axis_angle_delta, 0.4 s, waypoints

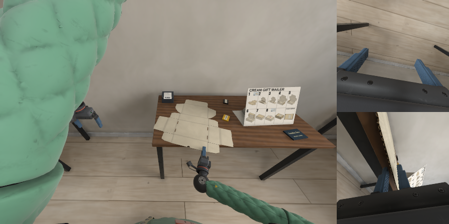R 542 -241 1, 96 -28 0, 0 0 100, 20. L 582 455 203, 0 0 -100, 0 100 0, 110. Base. Head 0 41. Camera 145 -3 697, 75 0 -67, 0 -100 0

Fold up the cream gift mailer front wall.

right position: 0.3 -0.1 0.2; rotation: 0.18 0.63 0.76 0.1; gripper: 0.0
left position: -0.1 0.0 0.0
base: 0.0 0.0 0.0
